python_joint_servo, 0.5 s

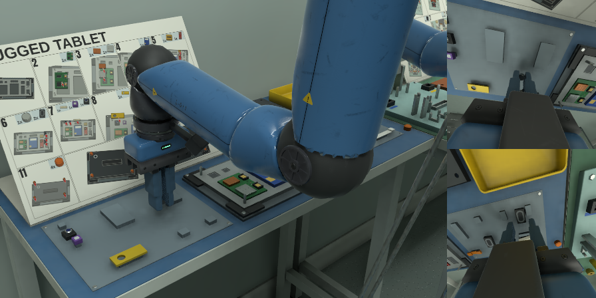R joints 18 8 88 0 -96 -15, 466 -340 34, 0 0 -100, -6 -100 0, 32. L joints 1 0 99 0 -98 -1, 435 223 37, 0 0 -100, 0 -100 0, 12. Torso joints 751. Base. Camera -173 591 487, 69 -57 -45, -64 -77 0
right.servo_j([0.312, 0.136, 1.541, 0.000, -1.676, -0.253])
right.gripper.move(0.032)
left.servo_j([0.023, -0.008, 1.723, 0.003, -1.712, -0.026])
left.gripper.move(0.012)
torso.move(0.751)
base.move(0.000, 0.000, 0.000)

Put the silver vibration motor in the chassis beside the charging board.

left.servo_j([-0.286, 0.030, 1.734, 0.003, -1.761, 0.284])
left.gripper.move(0.000)
